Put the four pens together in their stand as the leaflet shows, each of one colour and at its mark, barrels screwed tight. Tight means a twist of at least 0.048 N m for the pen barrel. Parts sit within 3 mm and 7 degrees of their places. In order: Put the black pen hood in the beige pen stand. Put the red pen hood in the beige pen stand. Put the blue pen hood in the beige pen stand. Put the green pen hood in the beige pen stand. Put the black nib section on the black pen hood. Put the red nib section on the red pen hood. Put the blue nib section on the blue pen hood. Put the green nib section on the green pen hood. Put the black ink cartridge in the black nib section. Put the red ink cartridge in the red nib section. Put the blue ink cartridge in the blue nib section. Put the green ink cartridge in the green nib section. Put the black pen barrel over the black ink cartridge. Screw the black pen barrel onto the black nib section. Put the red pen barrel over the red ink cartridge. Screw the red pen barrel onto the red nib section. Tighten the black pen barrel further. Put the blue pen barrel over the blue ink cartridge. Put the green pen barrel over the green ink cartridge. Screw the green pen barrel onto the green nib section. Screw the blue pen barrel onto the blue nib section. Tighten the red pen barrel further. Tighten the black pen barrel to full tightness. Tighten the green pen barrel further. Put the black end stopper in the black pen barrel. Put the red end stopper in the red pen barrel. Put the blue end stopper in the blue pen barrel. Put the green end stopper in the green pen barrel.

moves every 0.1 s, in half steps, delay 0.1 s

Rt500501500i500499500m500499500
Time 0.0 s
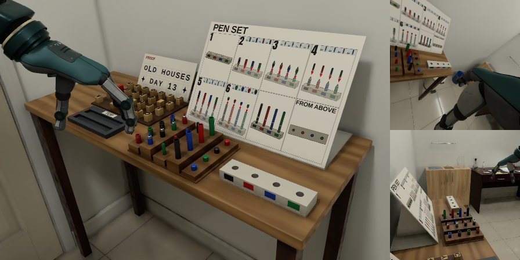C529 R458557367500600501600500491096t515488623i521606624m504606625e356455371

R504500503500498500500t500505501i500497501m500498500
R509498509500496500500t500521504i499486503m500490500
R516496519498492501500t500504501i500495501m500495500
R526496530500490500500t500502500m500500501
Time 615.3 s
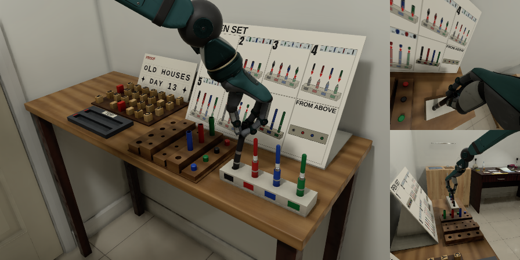C529 R521581399484599503598516508000t515537623i528551624m506548623e425484380

hold
hold
hold
hold
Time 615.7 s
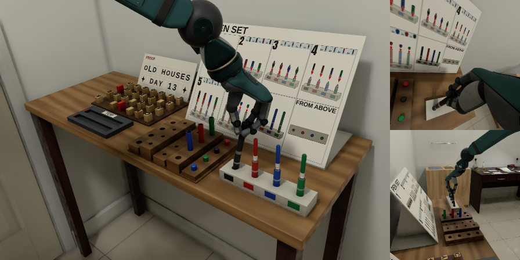C529 R521581399484599503598516508000t515537623i528551624m506548623e425484380

hold
hold
Rt503524490i494494497m499495496
hold
hold
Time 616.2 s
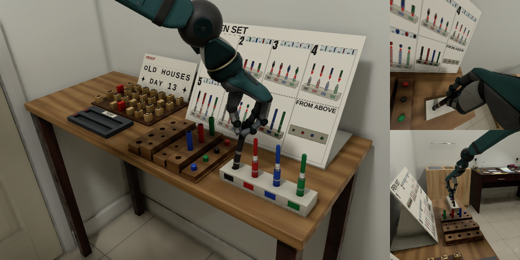C529 R521581399484599503598516508000t514537623i526553624m505546621e425484380

Ri495490496m500497498
hold
hold
hold
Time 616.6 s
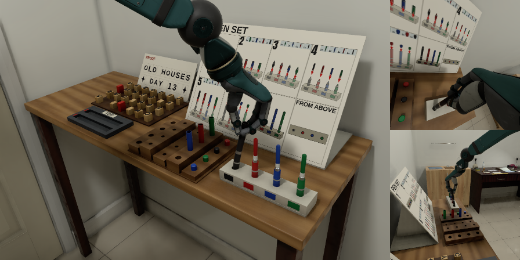C529 R521581399484599503598516508000t513538623i524555625m505546621e425484380

hold
R506506495
R505506491504506498500
R503506488505512497500
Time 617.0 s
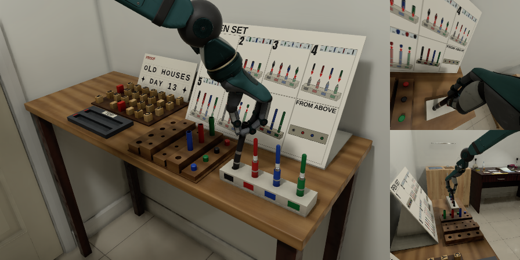C529 R521581399484599503598516508000t514538623i524555625m505546621e425484380

R502506486507516496500
R501506484507516496500
R498506483507516496500t503522491i497487495m500497499
R498506481507514496500
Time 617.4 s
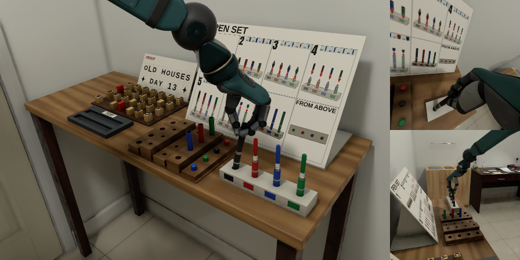C529 R521581398487599509599513499000t514538623i524556625m505546621e423482379

R495506480507514496500
R495506480506514495500
R498506483505510497500
hold
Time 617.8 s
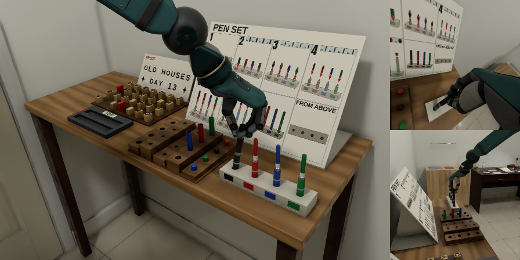C529 R519581396492599515599510491000t513539623i525556626m506546622e421480378

hold
hold
hold
hold
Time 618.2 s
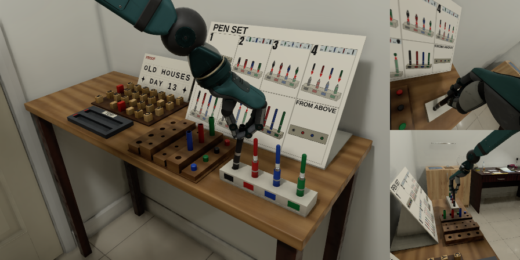C529 R519581396492598515599510490000t513539623i525556626m506546622e421480378

hold
hold
hold
hold
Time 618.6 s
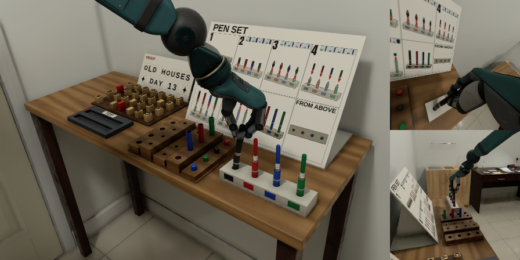C529 R519581396492598515599510490000t514538623i525556626m506546622e421480378

hold
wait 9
Rt502521492m500496497
hold
hold
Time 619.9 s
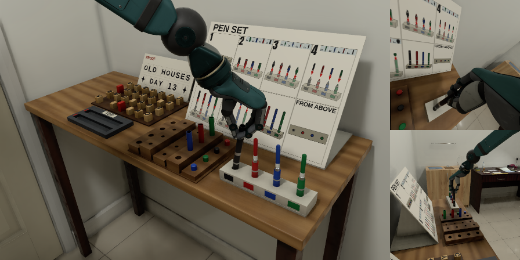C529 R519581396492598515599510490000t514538623i525556626m506546622e421480378

hold
hold
hold
hold
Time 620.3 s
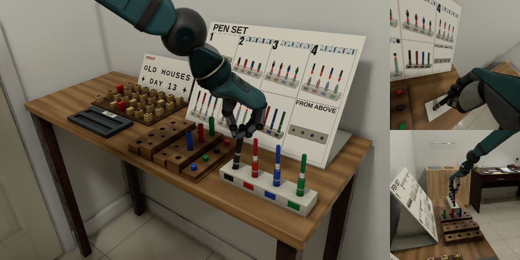C529 R520581396492598515599510490000t514538624i525556626m506546621e421480378

hold
hold
hold
hold
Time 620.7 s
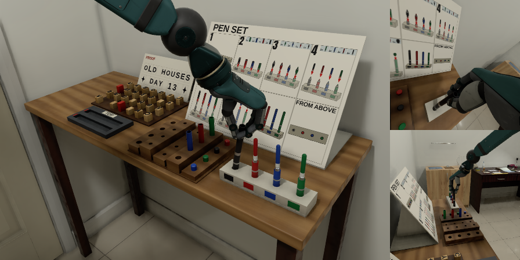C529 R520581396492598515599510490000t514538624i525556626m506546621e421480378

hold
hold
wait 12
R496502493496494493500
R491500495494488487500t500518492i497489495m499498499
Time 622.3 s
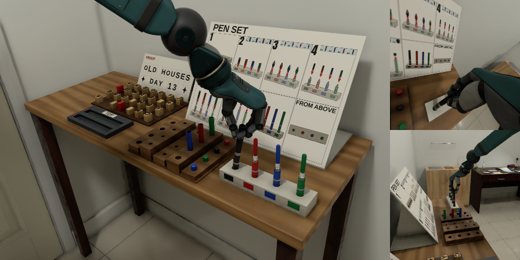C529 R520581396492598515599510490000t514538624i525556626m506546621e421480378

R488498499493486486500t499516494i497490496m499499500
R491498504491484486500t499514494m499500500
R490498512489482487500t500509497i497490496m500501500
R491498513488480490500
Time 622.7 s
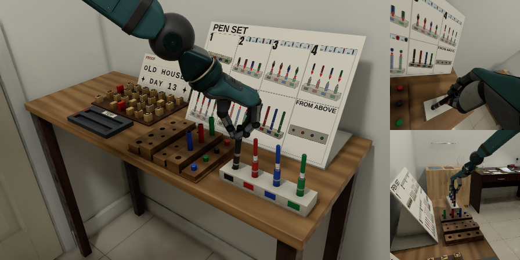C529 R518581396500599510600500499000t513539623i525557626m505547622e418477378

R491498513488480493500
R493498512488482495500
R495500509494488496500
hold
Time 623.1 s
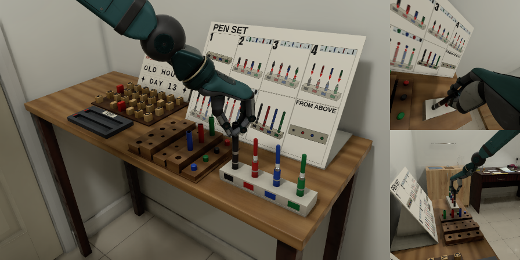C529 R516581398505600502599495513000t513539623i525557626m506547622e417476379

R500500500500500500500
R501500497
hold
hold
hold
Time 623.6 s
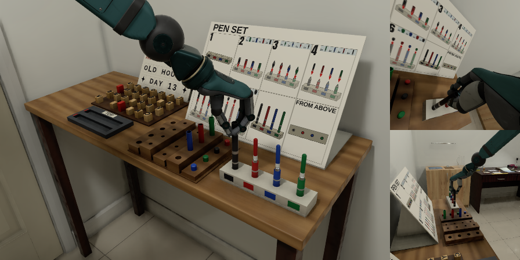C529 R516581399506600501599494515000t513539623i525557626m506547622e416476379

Rt501505498i499495498
Rt500499500i500499500
Rt500498500i500502500m500502500
Rt500496500i500504500m500505500
Rt500489500i500509499m500516501
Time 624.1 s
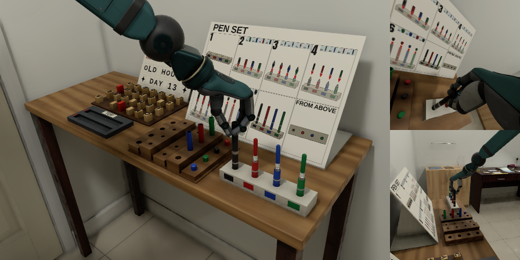C529 R516581399506600501599494515002t513537623i526559626m506548621e416476379

Rt501488501i500513499m500523503
Rt502490501i499512499m500524503
Ri498508499m501519502
Ri497502500m501506501
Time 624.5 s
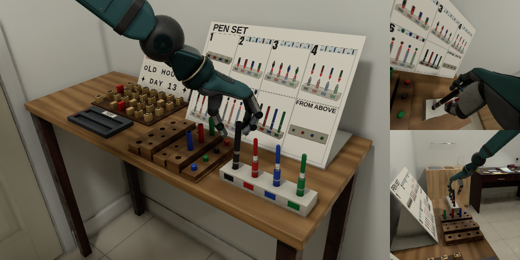C529 R516581399506600501599494515035t515524624i525574625m506576624e416476379

Ri499497501m501496501
R501500502498500505500i500496501m500493501
R503500501497500517500
R505500502496500524500i500498500
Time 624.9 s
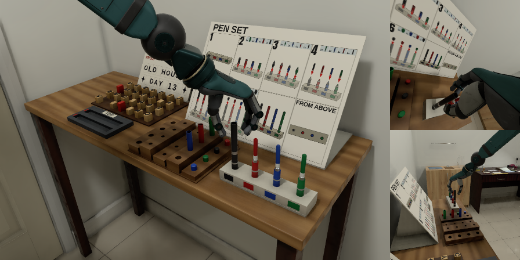C529 R516581399503600501599497515033t515523624i524572626m507572626e417476379

R505498502495500527500
R505498502496500529500
R504498500496500529500
R504500500496500529500
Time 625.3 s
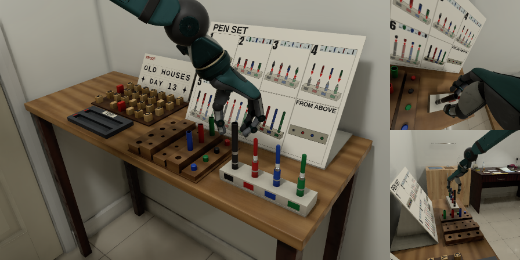C529 R516580399483599498597517515032t515523624i524570626m506571626e421480380

R504500500495500527500
R505502502495500527500
R505502502495500527500
R505502502496500529500
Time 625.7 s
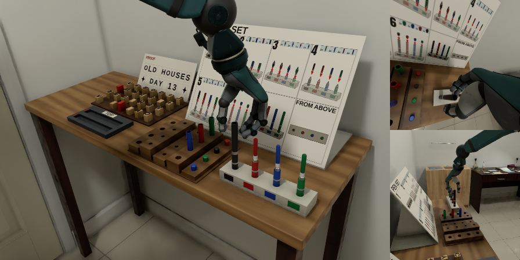C529 R517580399462592494591538514032t515523624i524570626m506571626e429489381

R504500500496500529500
R504502500496500529500
R504502500495500527500
R503504501497500521500
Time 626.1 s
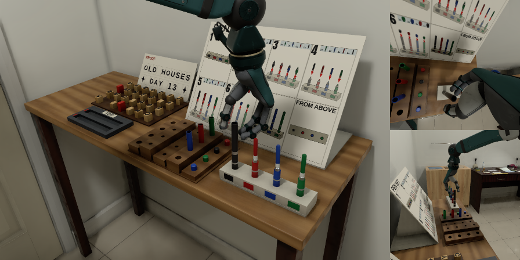C529 R517580399444583491582556513032t515523624i524570626m506571626e437502383

hold
R500500500
hold
hold
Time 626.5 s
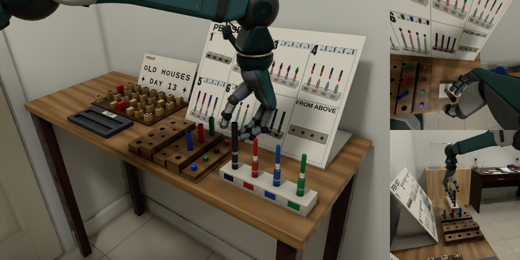C529 R517580399441580491579560512032t515523624i524570626m506571626e439506383

hold
Rt500504500i500494500m500494500
hold
Rt500504500i500494500m500494500
Rt500504500i500494500m500494500
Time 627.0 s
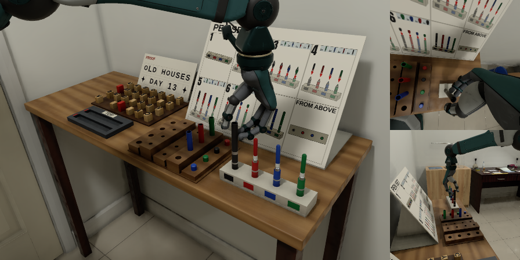C529 R517580399441580491579560512024t515527624i524565626m506566626e439506383

Rt500504500i500494500m500494500
Rt500504500i500494500m500494500
Rt500499500i500493499m500499499
Rt500504499i499498499m500497498
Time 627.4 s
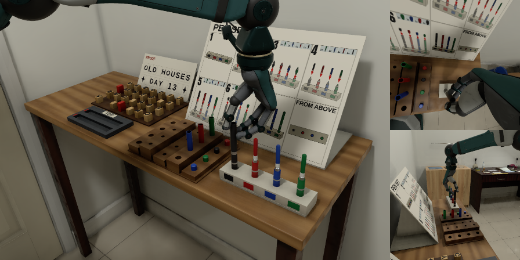C529 R517580399441580491579560512016t515529625i524559626m506561626e439506383

Rt501510497i499497498m500495497
Rt501512497
Rt501510498
Ri499496499
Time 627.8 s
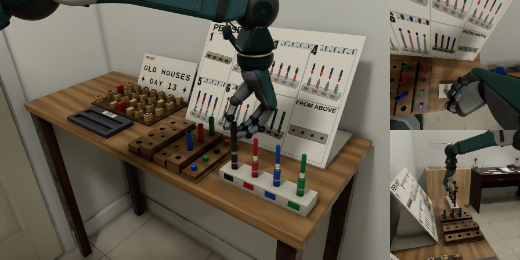C529 R517580399441580491579560512014t515531624i524559625m507560625e439506383

Rt500508498
hold
hold
hold
hold
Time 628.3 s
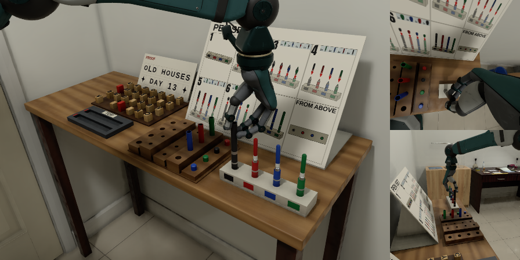C529 R517580399441580491579560512014t516531624i524559625m507560625e439506383

hold
R499500503499484503500
R500500504499470503500
R500500504500462500500
R497500504500462500500
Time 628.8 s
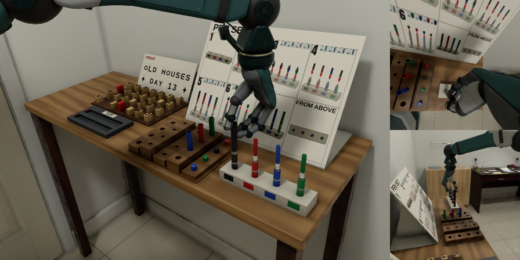C529 R517580399442580483577560523014t516531624i524559626m507560625e439508384

R497498504500462500500t500509497i499495498m500494498
R497500504501462502500t500508497m500495498
R497500504499460503500m499494498
R496500502499460503500t499509498i499494498
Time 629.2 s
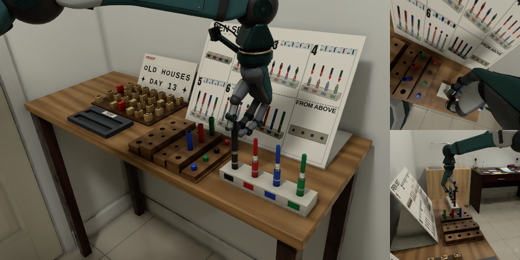C529 R517580400450580468567560543013t516531624i524559625m507560625e439508385

R495500503500462500500t500511497
R495498503500462500500t500509498i499495499
R495498503500462500500t500507498i499496499m501496499
R496500502499462503500
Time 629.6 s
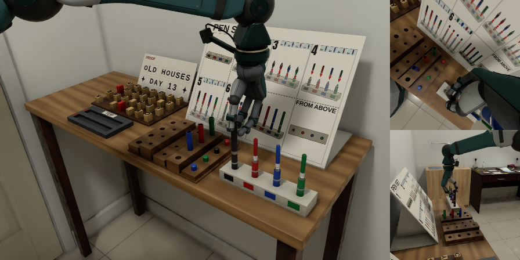C529 R517580400461580455553560560013t515532624i524559625m506560625e439507386

R496500502499462503500
R496500502501462502500t499508498i498495498m500495498
R494500501500462500500t499510497i498494498
R494500501500466500500t499511497i498493498m500494498
